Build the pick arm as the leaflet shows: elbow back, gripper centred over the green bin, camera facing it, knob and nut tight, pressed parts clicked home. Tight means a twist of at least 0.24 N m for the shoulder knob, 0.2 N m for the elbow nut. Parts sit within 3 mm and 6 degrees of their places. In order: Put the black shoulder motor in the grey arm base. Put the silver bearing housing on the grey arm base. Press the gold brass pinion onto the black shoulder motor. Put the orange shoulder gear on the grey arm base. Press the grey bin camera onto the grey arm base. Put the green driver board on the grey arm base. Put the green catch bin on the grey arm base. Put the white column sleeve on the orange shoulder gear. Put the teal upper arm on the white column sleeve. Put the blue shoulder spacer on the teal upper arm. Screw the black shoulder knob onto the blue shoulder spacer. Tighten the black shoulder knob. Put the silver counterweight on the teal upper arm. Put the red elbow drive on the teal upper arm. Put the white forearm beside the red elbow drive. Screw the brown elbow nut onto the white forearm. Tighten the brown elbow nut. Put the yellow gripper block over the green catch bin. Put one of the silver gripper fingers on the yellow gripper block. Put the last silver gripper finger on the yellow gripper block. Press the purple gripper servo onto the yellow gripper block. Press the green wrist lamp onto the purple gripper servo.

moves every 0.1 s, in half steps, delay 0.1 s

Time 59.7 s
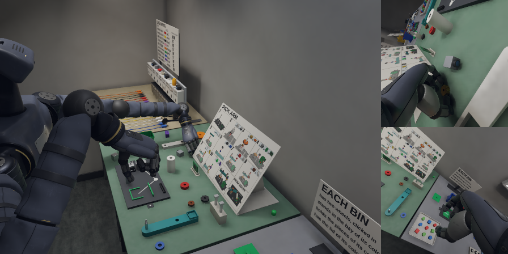C528 R473608390500600500593500537023t514521624i515574625m506543574r490540566l479539559e429611323 L506699558531595501494501600016t517475606i517430607m506456574r490460566l479461559e420642558

Lt500499500i500505500
Lt500499500
Lt500497500i500504500
Li500504501
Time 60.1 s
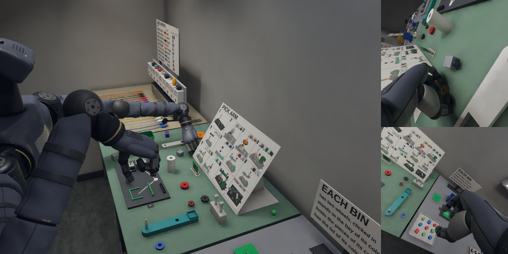C528 R473608390500600500593500537023t514521624i515574625m506543574r490540566l479539559e429611323 L506699558531595501494501600012t517473606i518435607m506456574r490460566l479461559e420642558

Lt500497501i500504501
Lt500497500i500504501
Lt500496500i500505500
Lt500501499i500501500
Lt501499499i501502499m500500499r500500499
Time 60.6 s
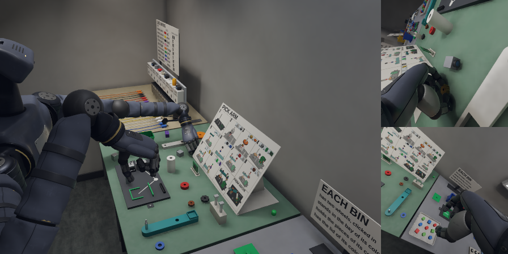C528 R473608390500600500593500537023t514521624i515574625m506543574r490540566l479539559e429611323 L506699558531595501494501600008t517471606i518438608m506456574r490460566l479461559e420642558

Lt501495497i501505497m500500497r500500497l500500497
Lt501492497i501507497l501500497
Lm500500497r500500497
Li501508498m500500497r500500497l501499498
Li501508497m500500497l500500498
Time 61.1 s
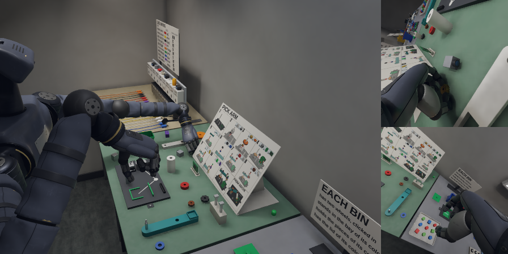C528 R473608390500600500593500537023t514521624i515574625m506543574r490540566l479539559e429611323 L505699558531595501494501600006t518469606i518439607m506456571r490460563l479461557e420642558

Lm500500497r500500497l500500498
Lt500494497m500500497r500500497l500500498
hold
Lm500500497r500499497l500499498
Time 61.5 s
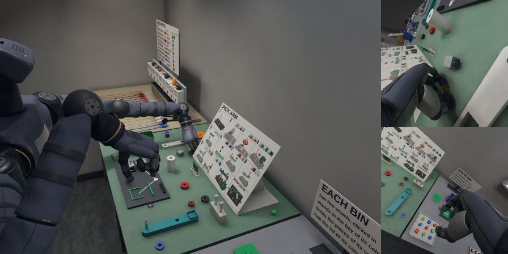C528 R473608390500600500593500537023t514521624i515574625m506543574r490540566l479539559e429611323 L505699558531595501494501600006t518469606i518439607m506456565r490459558l479460553e420642558

hold
hold
L500476502m500499498r500499499l500499498
L500448500
L492420494t500497498i501506497r499499499
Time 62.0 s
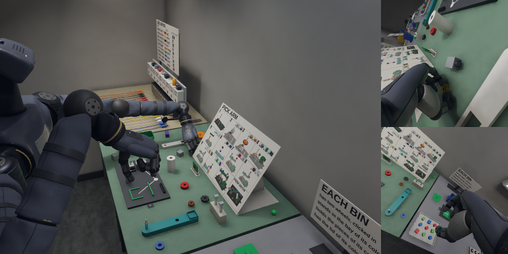C528 R474608390500600500593500537023t514521624i515574625m506543574r490540566l479539559e429611323 L506694558531595502494500600006t518468606i518439608m506455563r490458557l478459551e418640560

L480408484t500499499i501504498r499498499
L458416471500504500500i501505498m500500501r500499500l500500501
L438436457500506500500t500498499e434486553
L425452452498506500500t499497498i501506497
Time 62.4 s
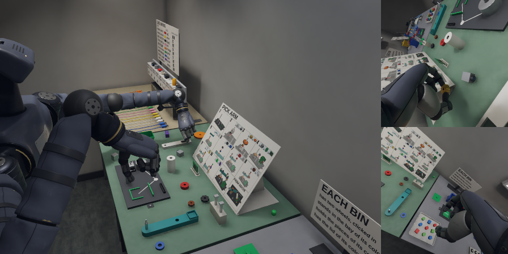C528 R473608390500600500593500537023t514521624i515574625m506543574r490540566l479539559e429611323 L497677552532595502496499600007t518469606i518439608m506455564r490457556l478458551e407636570

L419458451498506500500t499496498i501507497m500500499l501500500
L420458449498506500500t500495497
L422458449499508502500t500494497i501508496
L420454449499508502500
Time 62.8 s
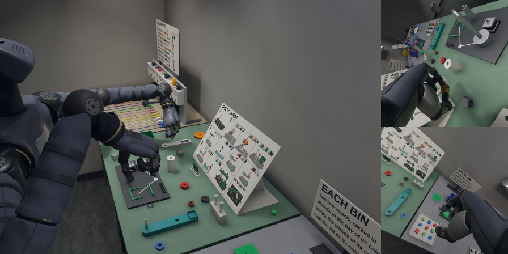C528 R473608390500600500593500537023t514521624i515574625m506543574r490540566l479539559e429611323 L480667541532595500501499600006t517468606i518439608m506455563r490457556l478458551e393634579

L419452451498506500500i502509496
L421454451498506500500r499499499
L422458449499508502500
L419466445499508502500e454472515
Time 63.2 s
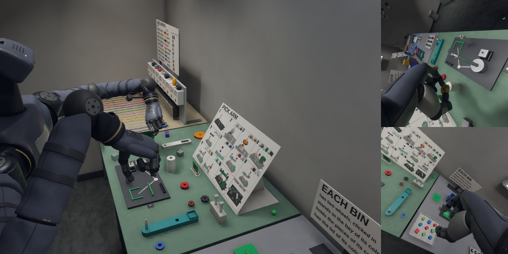C528 R473608390500600500593500537023t514521624i515574625m506543574r490540566l479539559e429611323 L462657530531595499506499600006t517468606i519439608m507455563r490457556l478458551e381630583

L418476441498508500500
L420498441498508500500
L425524446498506500500
L445558460498504500500
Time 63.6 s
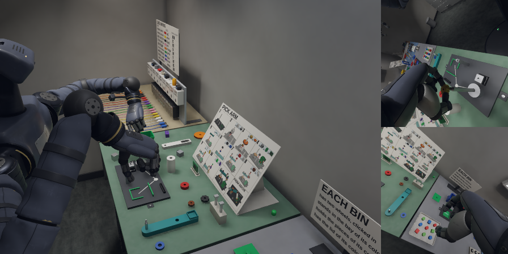C528 R473608390500600500593500537023t514521624i515574625m506543574r490540566l479539559e429611324 L444657518531595497511499599006t517468606i519439608m507455563r490457556l478458551e371626585

L465584473498504500500
L482596484t500496498i501507496
L491594490t500495497i501508495
L495580497i501509495
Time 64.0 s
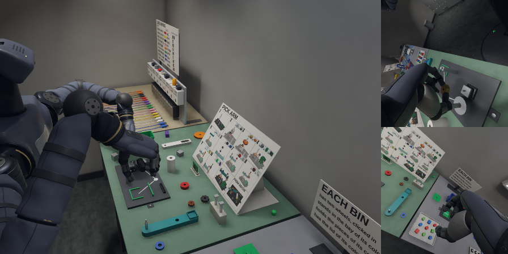C528 R473608390500600500593500537023t514521624i515574625m506543574r490540566l479539559e429611324 L439677513531595496513500599006t517468606i518439608m507455563r490457556l478458551e367628585

L496562501
L499534502
Lt500496498i501507496
Lt500498499i501505497
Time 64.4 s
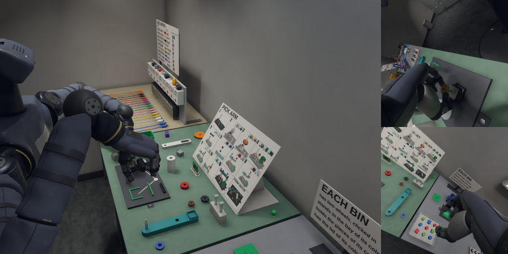C528 R473608390500600500593500537023t514521624i515574625m506543574r490540566l479539559e429611324 L439685513531595496513500599006t517469606i518439608m507455563r490457556l478458551e367630585

Lt500499499m500500501r500501500
Lr500501501l500500501
Li501505498m500500502
L500502502499500502500r500500501
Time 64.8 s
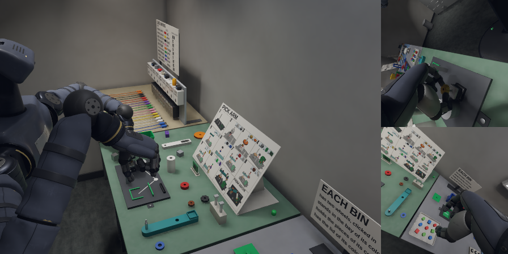C528 R473608390500600500593500537023t514521624i515574625m506543574r490540566l479539559e429611324 L439685513531595496513500599007t518469606i518439608m506455564r490458557l478458552e366630585

L503504503497500503500
L505506503
L502508501498500500500
L500510500
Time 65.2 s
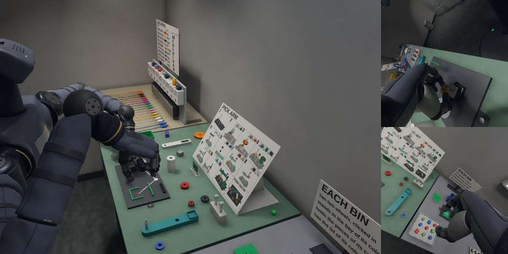C528 R473608390500600500593500537023t514521624i515574625m506543574r490540566l479539559e429611324 L439686514530595494513502599007t518469606i518439608m506455565r490457557l478458552e367631585

L500510500
L500512502
L500512502t500498499i501506497
L502508501t500499500i501505498
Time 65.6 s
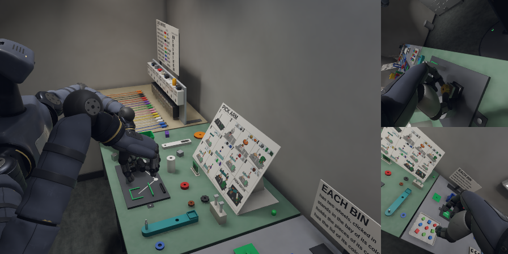C528 R473608390500600500593500537023t514521624i515574625m506543574r490540566l479539559e429611324 L439689514530595494513503599007t518469606i518439608m506455565r490457557l478458552e367632584

L502508501
L500508502
L501504504t500498499i501506497
L502500501t500496499i501507497m500500499r500500499l500500499
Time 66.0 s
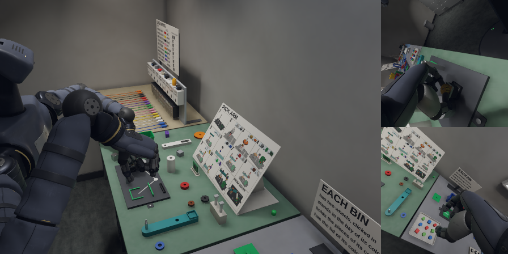C528 R473608390500600500593500537023t514521624i515574625m506543574r490540566l479539559e429611324 L439689514530595494513503599007t518469606i518439608m506455565r490457557l478458552e367632584

L502500501
Lm500500498
Lr500499499
L500502502
hold
L501502504t500498499i501504498
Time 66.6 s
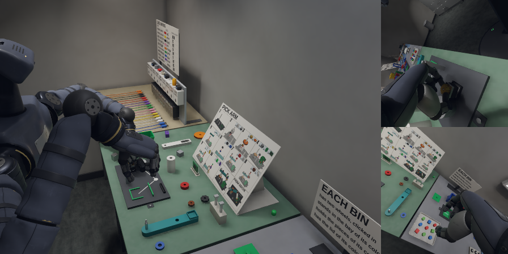C528 R473608390500600500593500537023t514521624i515574625m506543574r490540566l479539559e429611324 L439689514530595494513503599007t518469607i518438608m507455563r490457556l478458551e367632584

Lt500499500i500501500r500501500
Lt500502500i500499500
Lt500503500i500498500
Lt500505501i500496500
Lt499507500i499493500m500501502r500501502l500500501
Lt499507501i498493500m500501506r500501504l501502503
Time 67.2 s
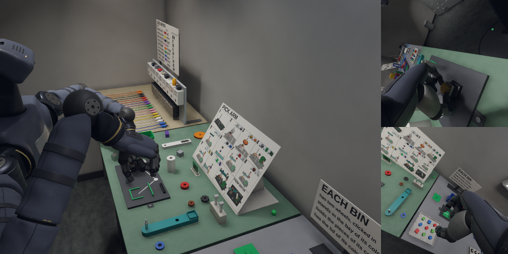C528 R473608390500600500593500537023t514521624i515574625m506543574r490540566l479539559e429611324 L440689515530595494513502599014t518473607i518434607m507456563r490458556l478458551e367632584

Lt499505500i498493500m500500507l501502505
Lt500501500i499496500m500500506r500501506l501502504
Lt500499499i500500501m500500506r500501505l501501505
L498488500i500502500r500501505
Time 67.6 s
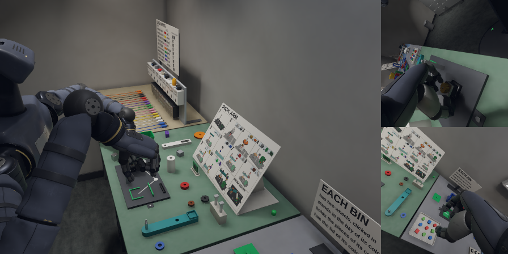C528 R473608390500600500593500537023t514521624i515574625m506543574r490540566l479539559e429611324 L440689515530595494513502599020t517477607i517428608m507456571r490460563l479461557e367632584

L496462501r500500502l500500502
L496436499t500499500m500500501r500500502l500500501
L497416497
L503402497500498500500
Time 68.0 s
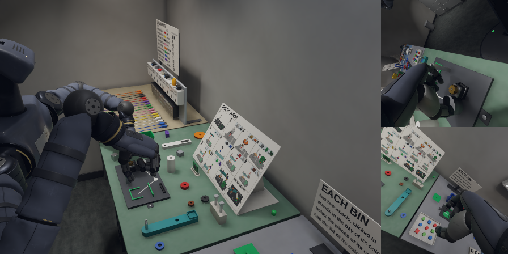C528 R473608390500600500593500537023t514521624i515574625m506543574r490540566l479539559e429611324 L439676514530595494513502599018t517476606i517430608m506456574r490460566l479461559e366628585

L511396504499494502500
L520408514497486505500
L531436528496474509500
L537464536495468512500
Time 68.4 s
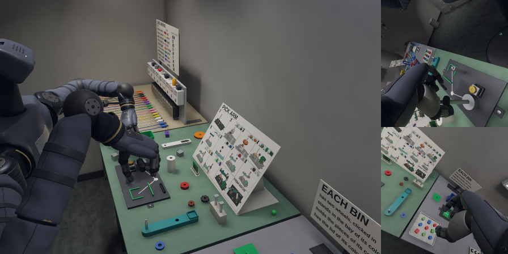C528 R473608390500600500593500537023t514521624i515574625m506543574r490540566l479539559e429611324 L443657518527596496501504600018t517476606i517430608m506456574r490460566l479461559e368626585

L536484541494466510500
L535498543494464510500
L537506543494464510500
L541510542494464510500
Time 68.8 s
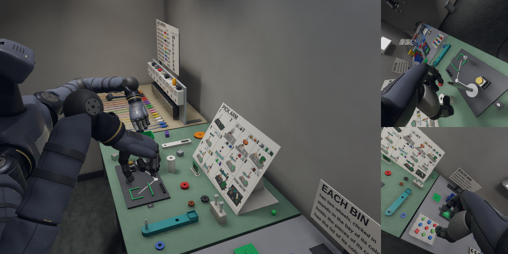C528 R473608390500600500593500537023t514521624i515574625m506543574r490540566l479539559e429611324 L451656527520598497474508596018t517476606i517430608m506456574r490460566l479461559e368625585

L540510540495464512500
L539512542496464511500
L537512543496464509500
L535512543494464508500
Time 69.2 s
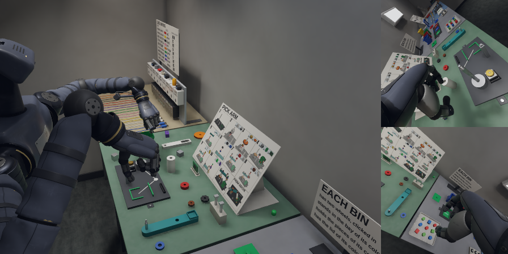C528 R473608390500600500593500537023t514521624i515574625m506543574r490540566l479539559e429611324 L459658536512599498448508585018t517476606i517430608m506456574r490460566l479461559e370626585

L534512541494466508500e506496501
L536514541494466510500
L540512540494464508500
L538512540494464508500
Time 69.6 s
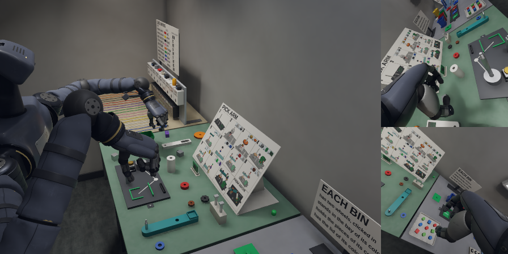C528 R473608390500600500593500537023t514521624i515574625m506543574r490540566l479539559e429612324 L469662546506600494425508565018t517476606i517430608m506456574r490460566l479461559e373627585

L536510541493464506500
L538510540491464504500
L539514542491464504500
L539516544491464504500
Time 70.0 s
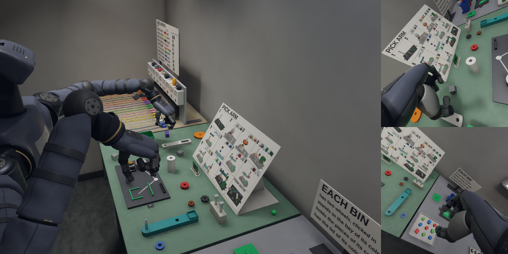C528 R473608390500600500593500537023t514521624i515574625m506543574r490540566l479539559e429612324 L477665555504599488409508541018t517476606i517430608m506456574r490460566l479461559e376628584

L539514542491464504500
L539514542491464504500
L541512542492464502500
L540512540492464500500
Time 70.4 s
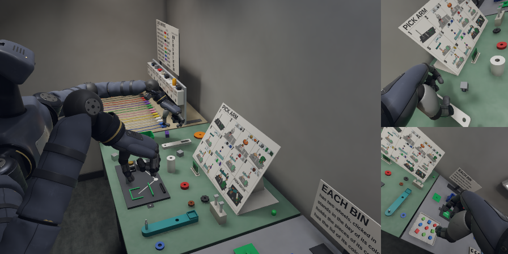C528 R473608390500600500593500537023t514521624i515574625m506543574r490540566l479539559e429612324 L486668564505598482401508514018t517476606i517430608m506456574r490460566l479461559e381630583

L538514540490464500500
L537516543490464500500
L533516544489466498500
L533514544489466498500
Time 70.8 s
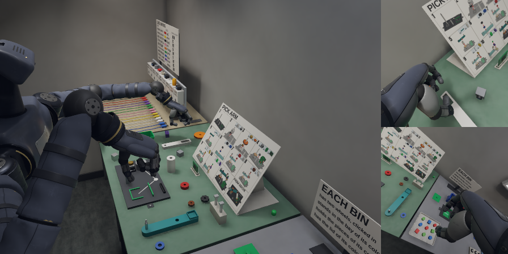C528 R473608390500600500593500537023t514521624i515574625m506543574r490540566l479539559e429612324 L493670572510597476401508490018t517476606i517430608m506456574r490460566l479461559e385633582

L533512544489464498500
L535510543489464496500
L534512541489464496500
L534514541489464496500
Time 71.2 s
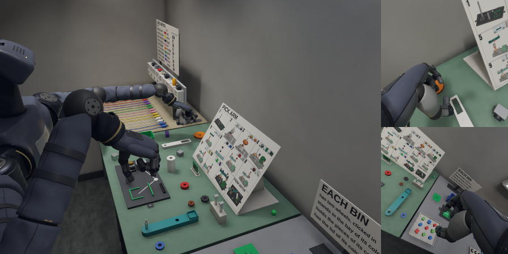C528 R473608390500600500593500537023t514521624i515574625m506543574r490540566l479539559e429612324 L502673582519594471408507460018t517476606i517430608m506456574r490460566l479461559e390635580

L534514541489464498500
L535512543491464498500
L537510543491464496500
L534512541489464496500
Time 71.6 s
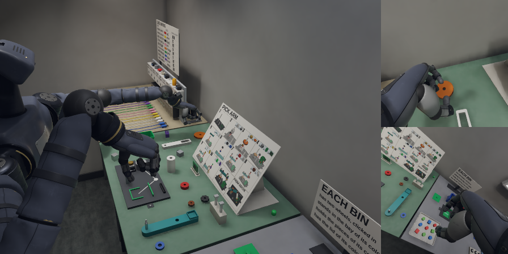C528 R473608390500600500593500537023t514521624i515574625m506543574r490540566l479539559e429612324 L509676591528591470421504439018t517476606i517430608m506456574r490460566l479461559e397636576

L534520539489466498500
L530532532491470498500e538504477
L522544522495478497500
L511540514498488499500
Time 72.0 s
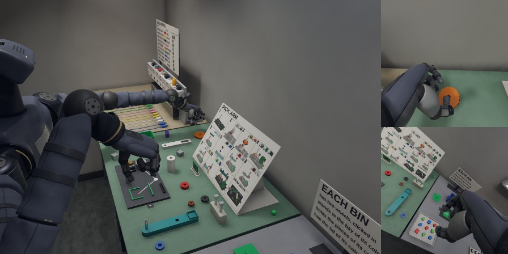C528 R473608390500600500593500537023t514521624i515574625m506543574r490540566l479539559e429611324 L516682598536588470436500423018t517476606i517430608m506456574r490460566l479461559e405638571

L501522506
hold
hold
L500500500
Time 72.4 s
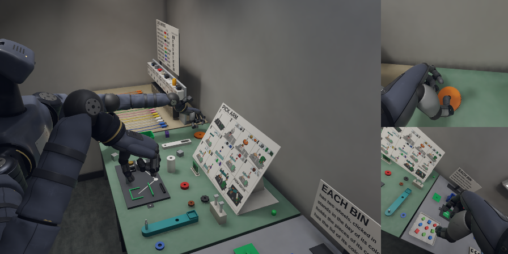C528 R473608390500600500593500537023t514521624i515574625m506543574r490540566l479539559e429611324 L516685598537588470437500422018t517476606i517430608m506456574r490460566l479461559e406639571

hold
hold
Lt500500501i500500502
Lt501505508i499493510
Lt501516516i498480516
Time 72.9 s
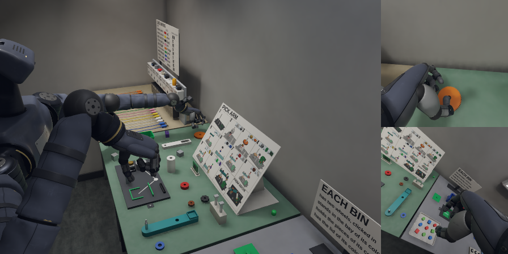C528 R473608390500600500593500537023t514521624i515574625m506543574r490540566l479539559e429611324 L517685598537588470437500422020t517477608i516428611m506456574r490460566l479461559e406639570

Lt500528516i498473514
Lt499529509i500474506
hold
Lt498509499i501493499
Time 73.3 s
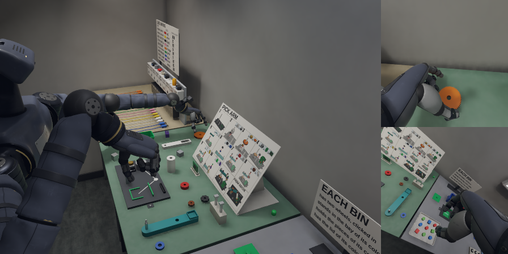C528 R473608390500600500593500537023t514521624i515574625m506543574r490540566l479539559e429611324 L517685598537588470437500422067t517508624i515396624m506456574r490460566l479461559e406639570

Lt498504499
hold
L500510498t500496501i500505501
L497532497t500496501
L497548497t500494501i500505501
